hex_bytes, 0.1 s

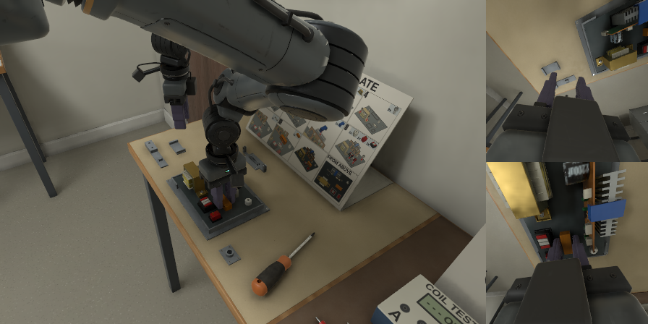R -44 597 594, 0 100 0, 84 0 54, 23. L -160 498 790, 1 100 0, -5 0 -100, 40. Base. Camera 630, 0 63 78, 100 0 0

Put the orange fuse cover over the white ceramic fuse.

800800800800800800A7E800800800800800800930800800800
